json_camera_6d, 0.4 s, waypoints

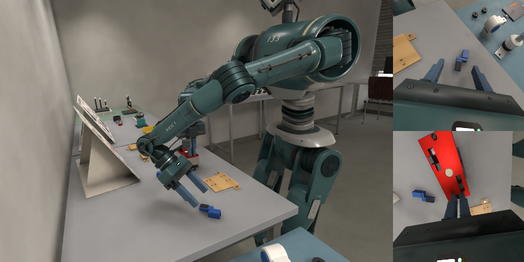R -19 85 917, 6 96 28, 94 -15 30, 7. L 7 187 671, 70 71 -6, -37 29 -88, 66. Base. Camera 421, -7 -96 -28
{"right": {"position": [-0.019, 0.085, 0.917], "rotation": [-0.333, -0.247, 0.910, 0.941, -0.153, 0.303], "gripper": 0.007}, "left": {"position": [0.007, 0.187, 0.671], "rotation": [0.615, -0.638, -0.463, -0.366, 0.289, -0.884], "gripper": 0.066}, "base": [0.000, 0.000, 0.000]}

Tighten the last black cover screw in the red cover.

{"right": {"position": [-0.019, 0.085, 0.917], "rotation": [-0.328, -0.248, 0.912, 0.942, -0.152, 0.298], "gripper": 0.022}, "left": {"position": [0.007, 0.187, 0.671], "rotation": [0.616, -0.637, -0.463, -0.367, 0.289, -0.884], "gripper": 0.066}, "base": [0.000, 0.000, 0.000]}
